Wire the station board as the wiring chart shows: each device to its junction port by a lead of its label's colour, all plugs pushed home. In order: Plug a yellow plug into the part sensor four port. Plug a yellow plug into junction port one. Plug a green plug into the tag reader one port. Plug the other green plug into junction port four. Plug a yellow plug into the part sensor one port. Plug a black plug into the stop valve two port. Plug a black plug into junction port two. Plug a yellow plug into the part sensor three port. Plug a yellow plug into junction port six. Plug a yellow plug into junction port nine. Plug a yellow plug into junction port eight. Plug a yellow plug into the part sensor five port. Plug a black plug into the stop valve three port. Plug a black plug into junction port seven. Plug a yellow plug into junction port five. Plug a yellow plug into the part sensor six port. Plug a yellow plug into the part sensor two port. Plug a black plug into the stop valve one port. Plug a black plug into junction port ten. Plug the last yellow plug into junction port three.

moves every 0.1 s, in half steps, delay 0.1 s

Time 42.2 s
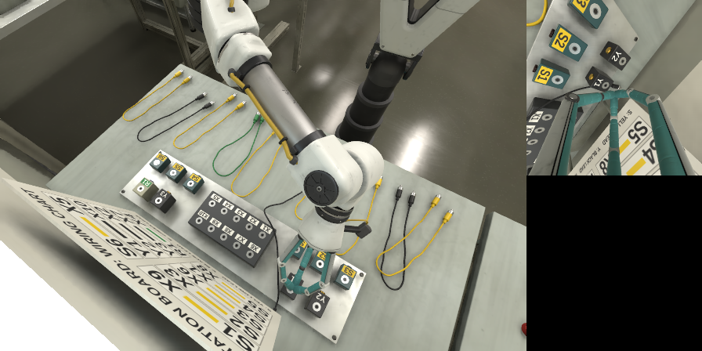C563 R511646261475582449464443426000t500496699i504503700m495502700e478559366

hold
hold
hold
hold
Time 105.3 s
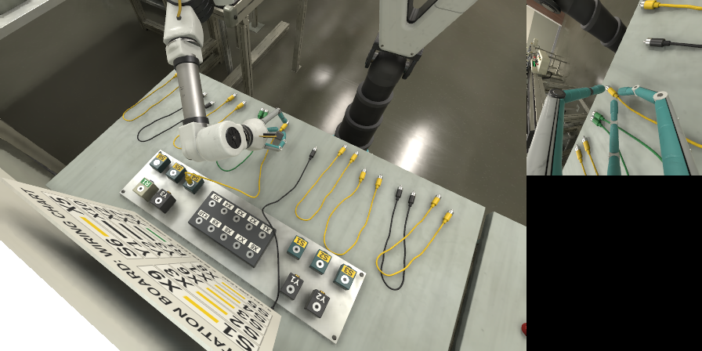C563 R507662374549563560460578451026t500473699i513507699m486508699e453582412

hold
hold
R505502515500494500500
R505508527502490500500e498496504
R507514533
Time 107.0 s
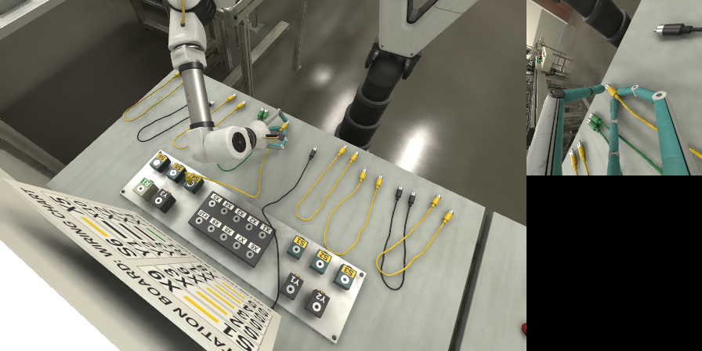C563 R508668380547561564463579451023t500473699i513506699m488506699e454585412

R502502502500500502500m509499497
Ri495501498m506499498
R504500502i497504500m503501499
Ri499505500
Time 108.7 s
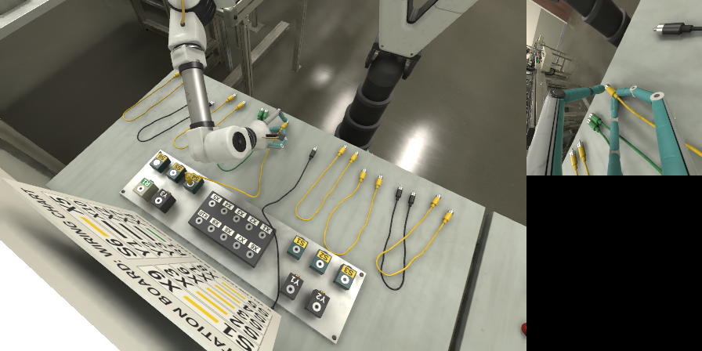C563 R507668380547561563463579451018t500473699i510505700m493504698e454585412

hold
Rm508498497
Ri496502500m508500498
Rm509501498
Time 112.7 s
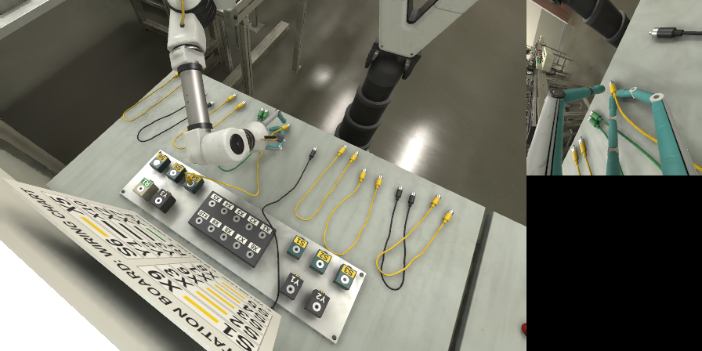C563 R507666378547561564463579451017t500473699i508506699m492501701e454585411

hold
R502498500
hold
hold
Rt500505500i503502499m497502499
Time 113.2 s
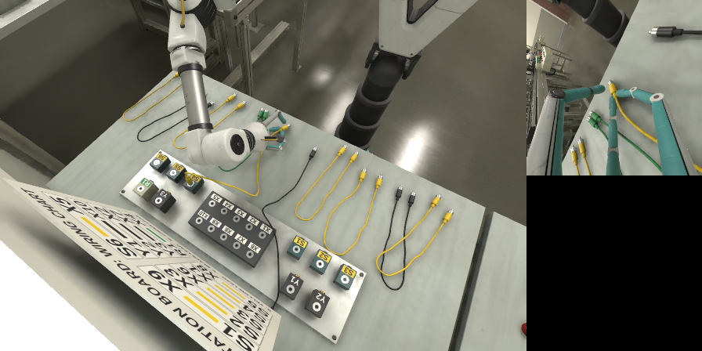C563 R507667378547561564463579451017t500473699i508506699m492501701e454585411

hold
Rm497502499
Ri505502500m496503500
Ri504501501m497504500
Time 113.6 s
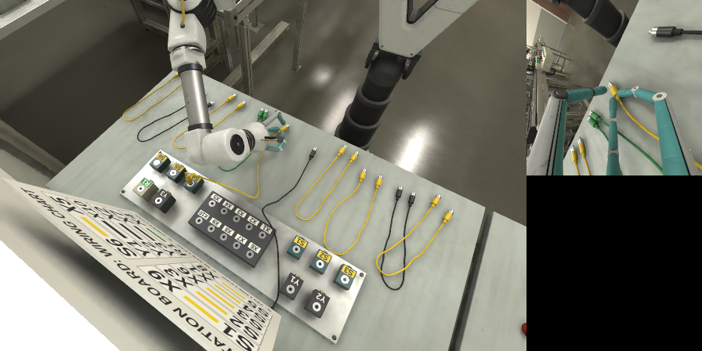C563 R507667378547561563463579451018t500478699i511508698m489503700e454585411

Rm497504500
Rm498503500
hold
hold
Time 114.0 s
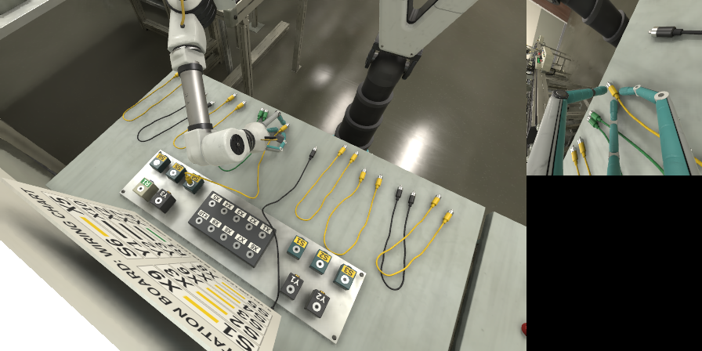C563 R507666378547561563463579451024t500478699i515509699m486508700e454585411

hold
hold
hold
hold
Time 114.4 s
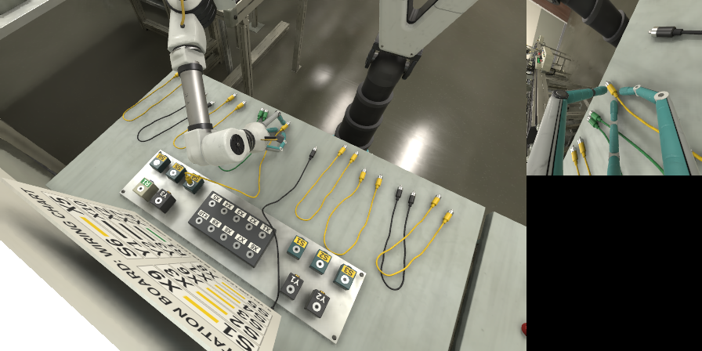C563 R507666378547561563463579451025t500478699i515509699m485508700e454585411

hold
hold
hold
hold
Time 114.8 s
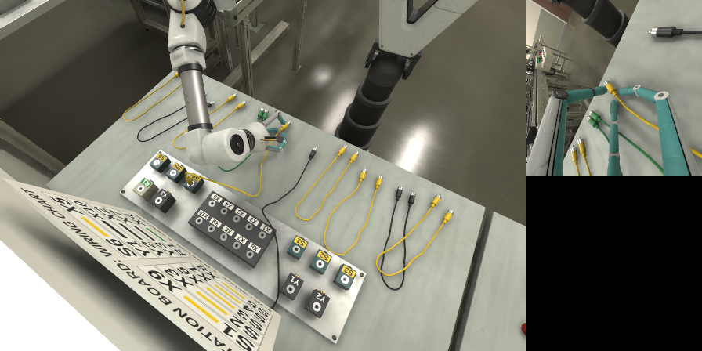C563 R507666378547561563463579451025t500478699i515509699m485508700e454585411

hold
R505496509498514500500e491492525
R510496517498524500500
R512498523498524500500
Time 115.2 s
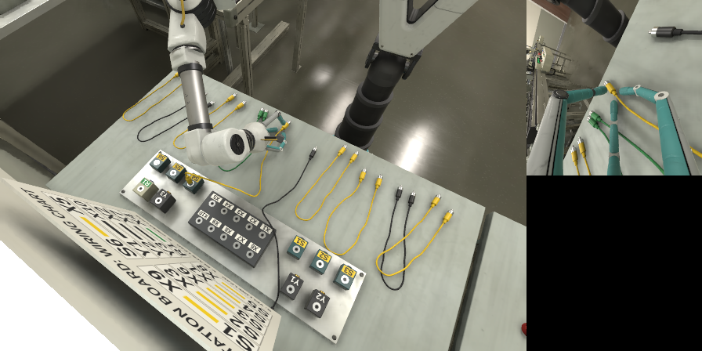C563 R507666378548561563462579452025t500478699i515509699m485508700e454585412

R516500524
R513504513
R510504505500502500500
hold
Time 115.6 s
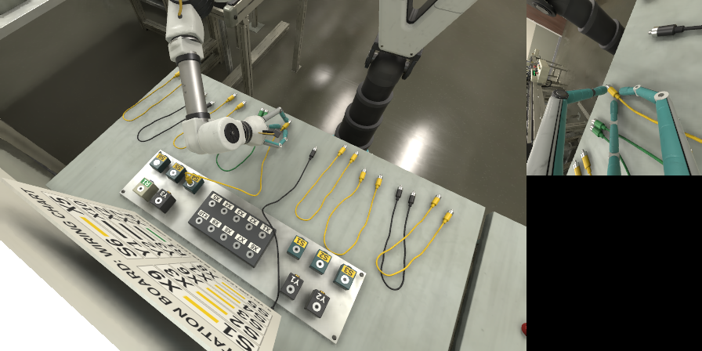C563 R509667381554562557458579455025t500478699i515509699m485508700e452584418

Ri501500500
R502500502i502501501m499502500
Ri503502501m499504499
Ri503503502m499505500
Ri503504501m498506500
Ri496500501m504501501
Ri496501501m504500501
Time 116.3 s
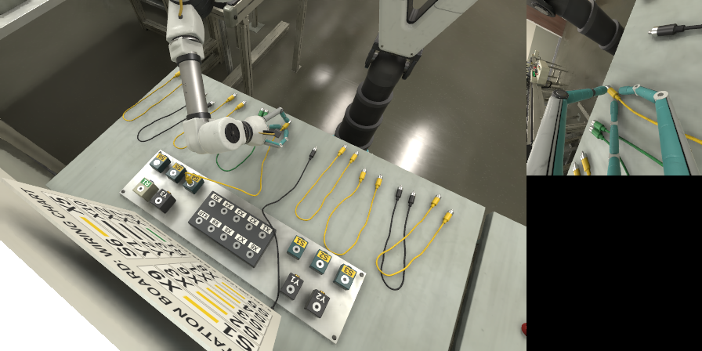C563 R509667381555562557457579455025t500478699i515508700m485509698e452584419

hold
Ri500502501m500502501
Ri502503501m498502501
Ri503503502m497502502
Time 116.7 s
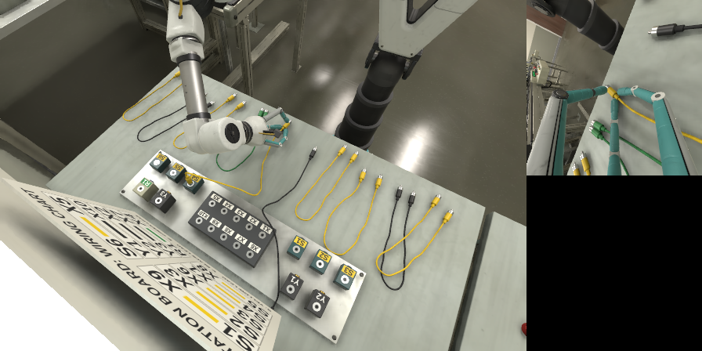C563 R509667381555562557457579455020t500478699i512507700m489507699e452584419

hold
hold
hold
hold
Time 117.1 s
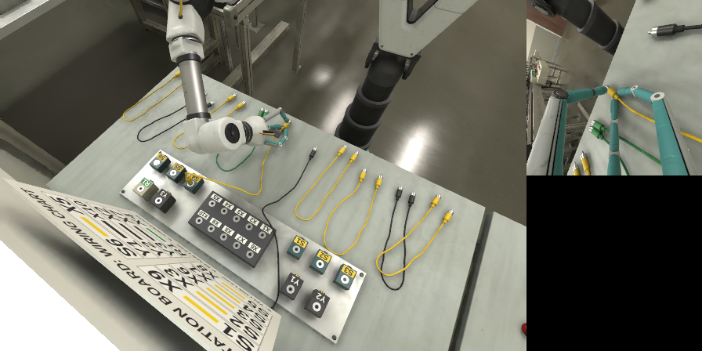C563 R509667381555562557457579455021t500478699i512507701m488507700e452584419

hold
Ri495498499m504498500
Ri492496497m507496498
Ri493497498
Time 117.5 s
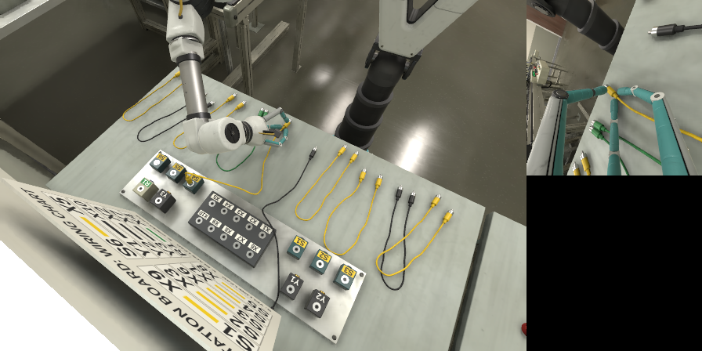C563 R509667381555562557457579455020t500478699i512506701m488507700e452584419

hold
Ri495499499m504499499
Ri494499498
hold
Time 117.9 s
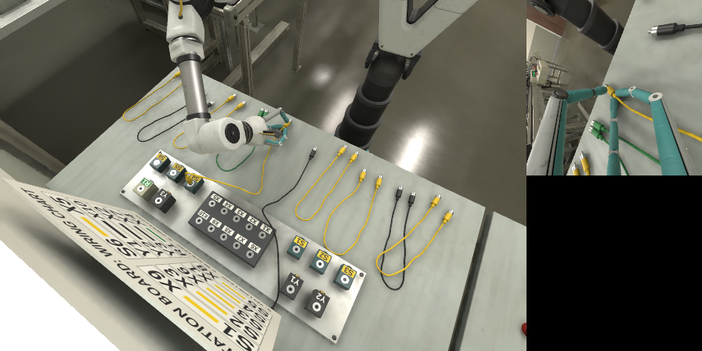C563 R509667381555562557457579455015t500478699i508504700m491504699e452584419

Ri495499498
hold
hold
Ri493497497m508498497
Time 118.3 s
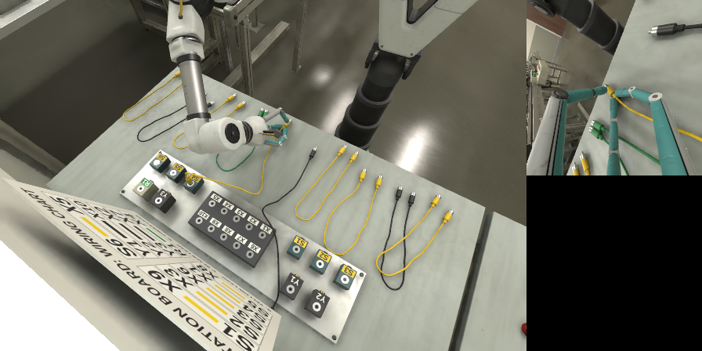C563 R509667381555562557457579455015t500478699i508504699m490504700e452584419

Ri492498497m509498497
Ri491498497m509499497
Ri491500497m510500497
Ri490501497
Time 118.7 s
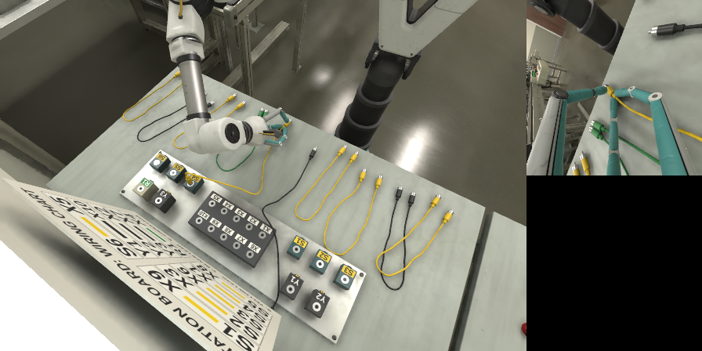C563 R509667381555562557457579455014t500478699i507503699m491504699e452584419

hold
hold
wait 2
R502494500
R502490500
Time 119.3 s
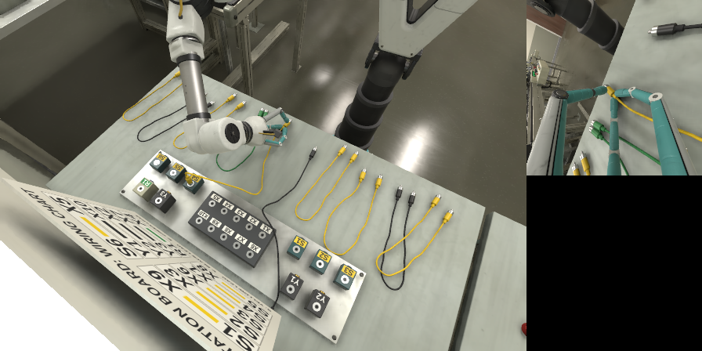C563 R509667381555562557457579455014t500478699i507504699m491505699e452584419

R502482500
R502478502
R502472502
R502466502
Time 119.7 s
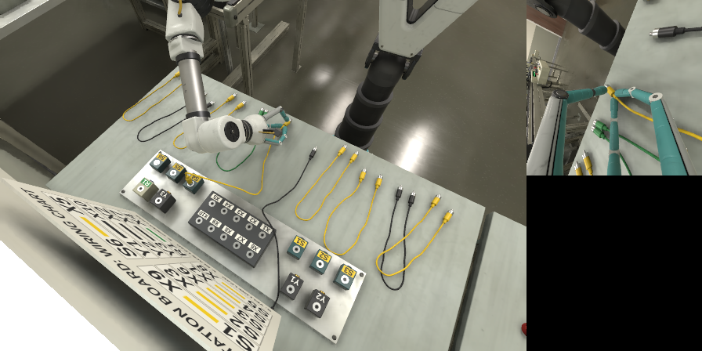C563 R509665381555562557457579455014t500478699i507504699m491505699e452584419

R502460500
R502458500
R504468502
R502480502
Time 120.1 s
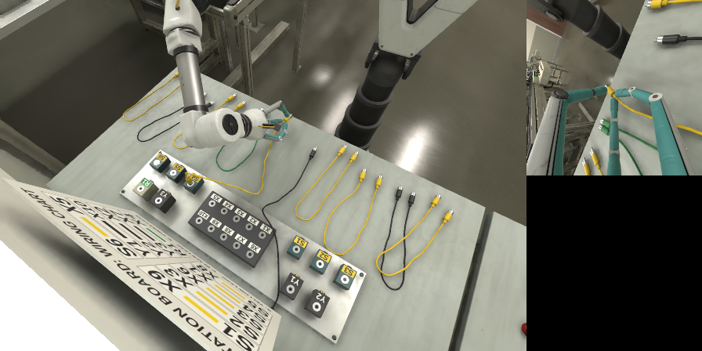C563 R509660381554562557457578455014t500478699i507504699m491505699e451581421

hold
hold
hold
R503486492494500503500
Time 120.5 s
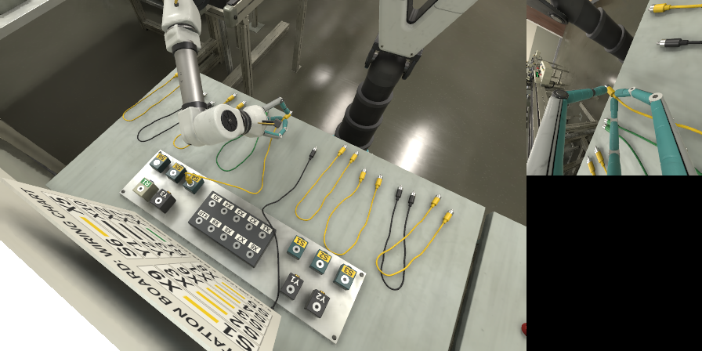C563 R509657381555562557457579455014t500478699i507504699m491505699e451581421

R504472482489498509500
R502456464478498516500
R501446452474498521500
R498444439468498523500e494454499
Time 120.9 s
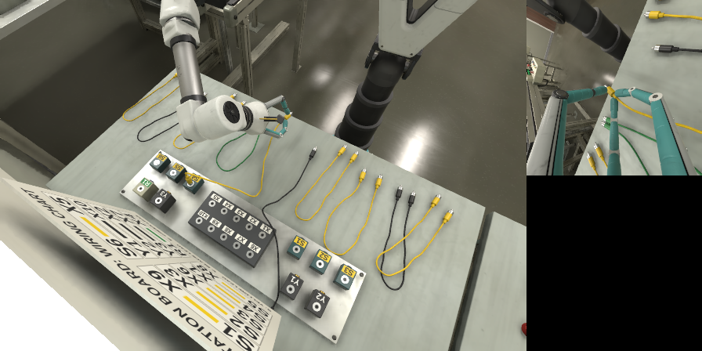C563 R508653377550569552454572449014t500478699i507504699m491505699e450578422

R497446433467498525500
R495452429467498525500
R496458425467498525500
R498460425465496525500
